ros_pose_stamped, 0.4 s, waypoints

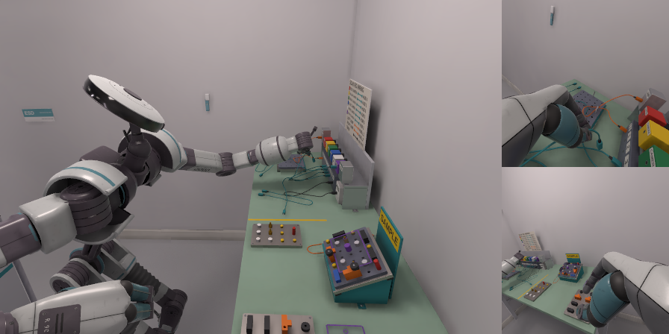R 397 -534 407, -6 70 -71, 97 21 13, 13, tips 22 34 153, 23 81 155, 8 54 93. L 722 812 157, 48 55 -68, 78 -63 5, 0, tips 22 -51 154, 26 -66 155, 9 -56 78. Base. Camera 653 -847 786, -15 91 -40, 99 14 -4
right_pose: {position: {x: 0.3974, y: -0.5340, z: 0.4069}, orientation: {x: -0.561, y: -0.735, z: -0.284, w: 0.255}}
right_gripper: {position: 0.0130}
right_thumb: {thumb_x: 0.0216, thumb_y: 0.0345, thumb_z: 0.1533}
right_index: {index_x: 0.0233, index_y: 0.0814, index_z: 0.1547}
right_middle: {middle_x: 0.0085, middle_y: 0.0543, middle_z: 0.0929}
left_pose: {position: {x: 0.7223, y: 0.8119, z: 0.1570}, orientation: {x: -0.824, y: -0.404, z: -0.368, w: 0.151}}
left_gripper: {position: 0.0000}
left_thumb: {thumb_x: 0.0221, thumb_y: -0.0513, thumb_z: 0.1536}
left_index: {index_x: 0.0257, index_y: -0.0664, index_z: 0.1552}
left_middle: {middle_x: 0.0086, middle_y: -0.0555, middle_z: 0.0784}
base: {forward: 0.0000, left: 0.0000, turn_left: 0.000}

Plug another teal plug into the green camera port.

right_pose: {position: {x: 0.3972, y: -0.5340, z: 0.4069}, orientation: {x: -0.561, y: -0.735, z: -0.284, w: 0.255}}
right_gripper: {position: 0.0131}
right_thumb: {thumb_x: 0.0217, thumb_y: 0.0344, thumb_z: 0.1533}
right_index: {index_x: 0.0232, index_y: 0.0815, index_z: 0.1547}
right_middle: {middle_x: 0.0084, middle_y: 0.0544, middle_z: 0.0928}
left_pose: {position: {x: 0.6803, y: 0.8027, z: 0.1606}, orientation: {x: -0.824, y: -0.404, z: -0.367, w: 0.151}}
left_thumb: {thumb_x: 0.0234, thumb_y: -0.0665, thumb_z: 0.1480}
left_index: {index_x: 0.0277, index_y: -0.0513, index_z: 0.1495}
left_middle: {middle_x: 0.0086, middle_y: -0.0554, middle_z: 0.0790}
